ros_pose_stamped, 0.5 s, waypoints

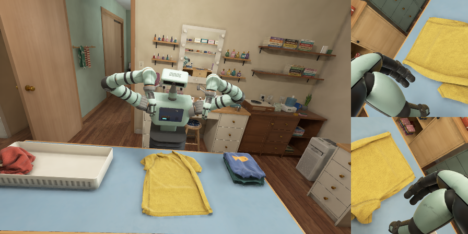R 432 -142 1160, -23 -7 -97, 93 27 -24, 40, tips 13 13 105, 18 66 105, 3 65 105. L 432 168 1162, -23 6 -97, -94 26 24, 40, tips 12 -13 104, 18 -65 105, 4 -66 105. Base. Camera 1271 -110 1514, -91 12 -41, 8 99 11
right_pose: {position: {x: 0.4322, y: -0.1424, z: 1.1603}, orientation: {x: -0.597, y: -0.793, z: 0.097, w: 0.075}}
right_gripper: {position: 0.0403}
right_thumb: {thumb_x: 0.0130, thumb_y: 0.0128, thumb_z: 0.1047}
right_index: {index_x: 0.0176, index_y: 0.0660, index_z: 0.1053}
right_middle: {middle_x: 0.0031, middle_y: 0.0654, middle_z: 0.1054}
left_pose: {position: {x: 0.4320, y: 0.1678, z: 1.1616}, orientation: {x: 0.600, y: -0.791, z: -0.095, w: 0.073}}
left_gripper: {position: 0.0399}
left_thumb: {thumb_x: 0.0125, thumb_y: -0.0131, thumb_z: 0.1044}
left_index: {index_x: 0.0175, index_y: -0.0651, index_z: 0.1055}
left_middle: {middle_x: 0.0036, middle_y: -0.0661, middle_z: 0.1051}
base: {forward: 0.0000, left: 0.0000, turn_left: 0.000}

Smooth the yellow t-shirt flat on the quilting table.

right_pose: {position: {x: 0.4341, y: -0.1543, z: 1.1038}, orientation: {x: -0.606, y: -0.790, z: 0.076, w: 0.057}}
right_gripper: {position: 0.0401}
right_thumb: {thumb_x: 0.0130, thumb_y: 0.0129, thumb_z: 0.1047}
right_index: {index_x: 0.0177, index_y: 0.0667, index_z: 0.1053}
right_middle: {middle_x: 0.0031, middle_y: 0.0653, middle_z: 0.1054}
left_pose: {position: {x: 0.4396, y: 0.1747, z: 1.1053}, orientation: {x: 0.486, y: -0.869, z: -0.077, w: 0.054}}
left_gripper: {position: 0.0345}
left_thumb: {thumb_x: 0.0124, thumb_y: -0.0157, thumb_z: 0.1044}
left_index: {index_x: 0.0175, index_y: -0.0623, index_z: 0.1055}
left_middle: {middle_x: 0.0035, middle_y: -0.0648, middle_z: 0.1051}
base: {forward: -0.0001, left: 0.0000, turn_left: 0.000}
